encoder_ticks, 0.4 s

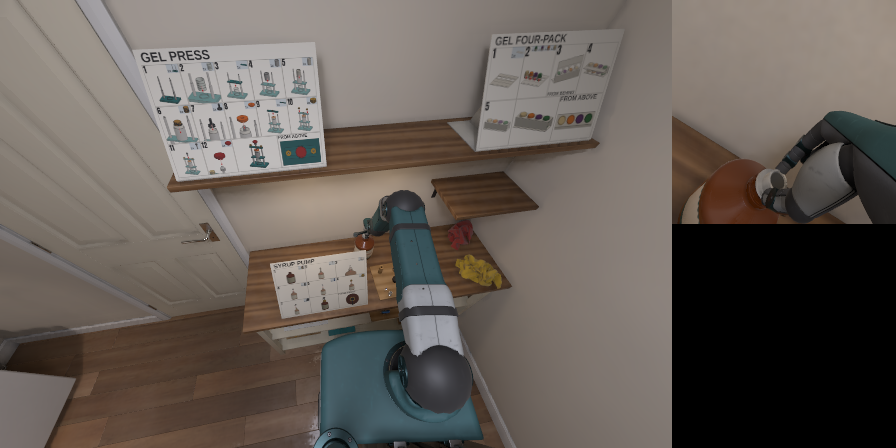R joints 1 76 79 -13 0, 699 1 985, 2 0 -100, 100 -3 2, 8, tips 15 32 124, 15 65 125, 7 45 63. Torso joints 966. Base. Camera 16 171 1912, 63 -1 -78, -2 -100 0
2063,2909,2952,1897,2053,8,15,32,124,15,65,125,7,45,63,966,0,0,2048

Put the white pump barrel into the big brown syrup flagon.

2063,2908,2954,1897,2054,12,15,22,126,15,77,128,7,45,65,966,0,0,2048
